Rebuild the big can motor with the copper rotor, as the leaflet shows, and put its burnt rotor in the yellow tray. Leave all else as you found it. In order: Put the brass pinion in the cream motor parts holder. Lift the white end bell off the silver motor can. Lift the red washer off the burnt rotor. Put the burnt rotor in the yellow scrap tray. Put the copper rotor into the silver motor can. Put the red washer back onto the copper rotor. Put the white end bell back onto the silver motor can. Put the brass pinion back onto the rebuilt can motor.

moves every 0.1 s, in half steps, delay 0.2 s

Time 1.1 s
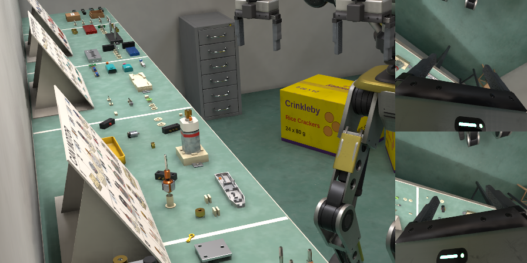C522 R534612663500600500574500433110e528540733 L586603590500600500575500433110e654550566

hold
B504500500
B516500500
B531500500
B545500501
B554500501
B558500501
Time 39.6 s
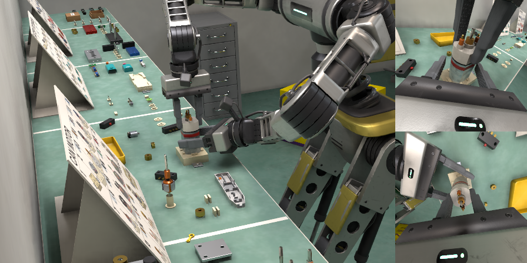C522 R485644607500600500404500473039e483571677 L483652608412521543544500590068e545608522

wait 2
L500500500500500500496
L499500503
L499500503500500500496
L499500503
L501500502500500500460
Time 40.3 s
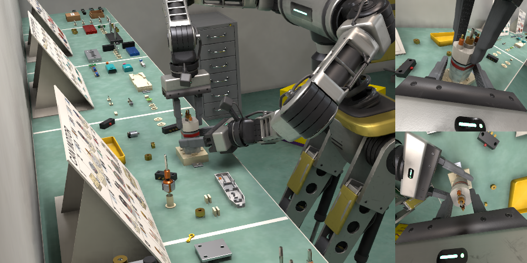C522 R485644607500600500404500473039e483571677 L483652608412521543544500590061e545608522

L501500502500500500460
L501500502500500500490
L501500502500500500490
L501500502500500500490
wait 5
L503502501
hold
L502504499
hold
hold
R500498500
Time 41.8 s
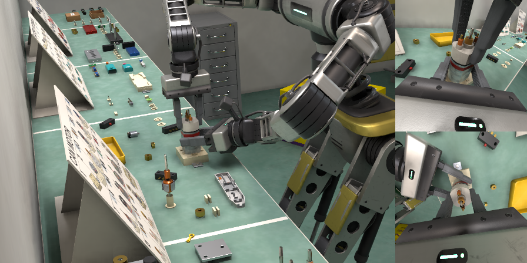C522 R485644607500600500404500473039e483571677 L483652609412520543544500590049e544608522

R500496500
R500494500
hold
R500492500
R500490500
hold
R500498500
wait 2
R500502500
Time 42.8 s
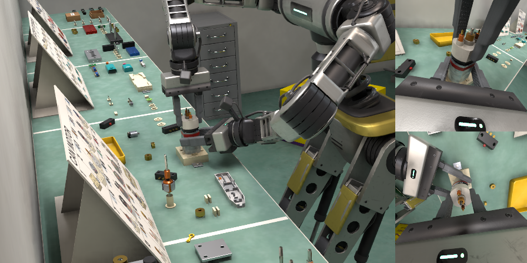C522 R485643607500600500404500473039e483570677 L483652609412520543544500590049e544608522

R499504498
R499504498
R502504499
R500506500
R500508500
hold
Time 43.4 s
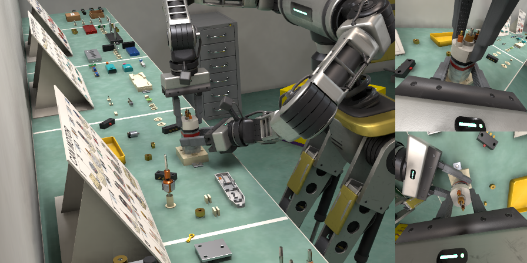C522 R485643607500600500404500473039e483571677 L483652609412521543544500590049e544608522

R500510500
hold
hold
R501508502
R501506502
R501504502
R500502500
hold
R500500500
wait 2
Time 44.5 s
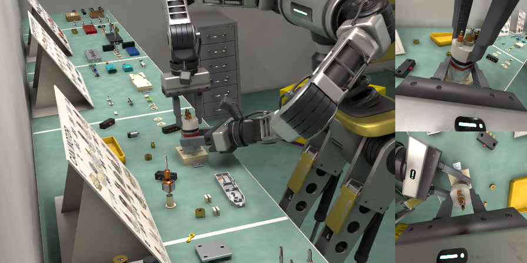C522 R485643607500600500404500473039e483571677 L483652609412521543544500590049e544608522

hold
R501500502
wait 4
R498500501
R498502501
R498504501
R500506500
hold
